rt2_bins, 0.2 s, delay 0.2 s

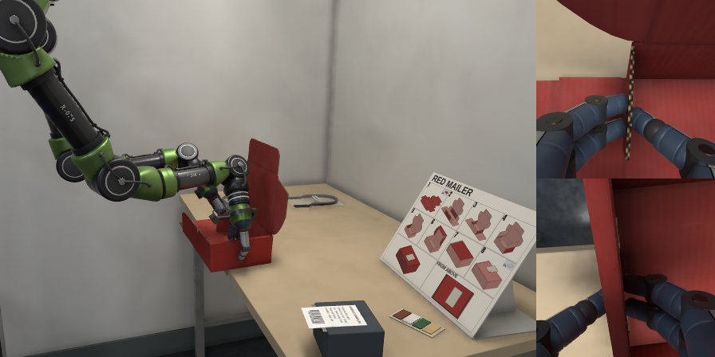R 585 -104 39, 0 6 -100, -4 100 6, 3, tips 0 -16 142, 12 4 143, -12 4 143. L 616 158 65, 51 -3 -86, -5 -100 0, 0, tips 0 9 144, 12 -5 145, -12 -4 145. Base. Camera 234 -1253 553, 34 91 -24, 94 -35 2

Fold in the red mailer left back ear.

0 128 128 128 128 128 128 239 128 120 131 128 135 130 128 136 131 128 128 128 128 128 128 255 128 138 132 128 120 131 128 118 132 128 128 128
